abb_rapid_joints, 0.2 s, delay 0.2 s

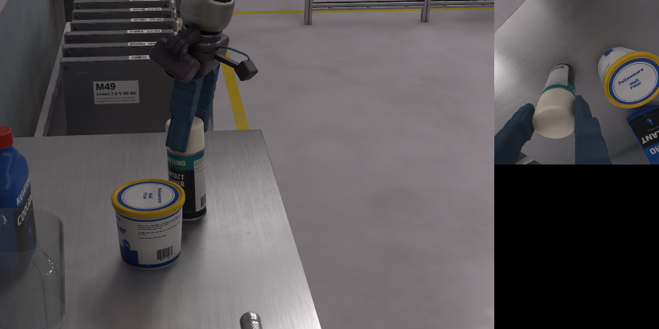R joints -42 22 10 12 -11 17 11, 670 332 155, 21 7 -97, -30 96 0, 64. Torso joints 412. Camera -192 1237 744, 55 -70 -45, -78 -63 1
MoveAbsJ [-41.5,22.5,10.0,12.2,-11.2,16.5,11.2], vmax, fine, tool0;
g_MoveTo 64.3;
Set_torso [412.0];

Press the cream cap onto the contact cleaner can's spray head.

MoveAbsJ [-41.5,22.5,9.8,12.3,-11.7,16.4,11.8], vmax, fine, tool0;
g_MoveTo 44.4;
